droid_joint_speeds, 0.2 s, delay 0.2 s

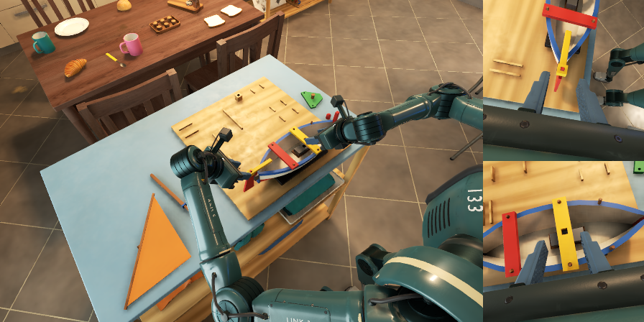R joints 63 25 -76 114 -152 95 77, 493 -50 150, 64 1 -76, 2 -100 1, 46. L joints 49 40 -31 81 -89 95 -63, 523 214 172, 0 -65 -76, -100 0 1, 38. Torso joints 430. Base. Camera 171 444 820, 48 -32 -82, -60 -80 -4

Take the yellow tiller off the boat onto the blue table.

[-0.06, -0.02, -0.06, -0.27, -0.09, -0.26, -0.07, 0.58, -0.13, -0.09, -0.08, 0.06, -0.11, -0.20, 0.01, 0.66, 0.001, 0.000, 0.000, 0.00]
